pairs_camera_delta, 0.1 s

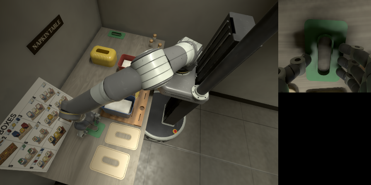R -309 206 778, -7 48 88, 35 -81 47, 56, tips 0 -41 176, 30 38 178, 0 38 178, -30 38 178. Base. Camera 836, 7 -48 -88

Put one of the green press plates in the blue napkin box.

position x=+0 y=+2 z=+4 grip=+1 thumb thumb_x=+0 thumb_y=+0 thumb_z=+0 index index_x=+0 index_y=+0 index_z=+0 middle middle_x=+0 middle_y=+0 middle_z=+0 ring ring_x=+0 ring_y=+0 ring_z=+0 | base forward=+0 left=+0 turn_left=+0.0
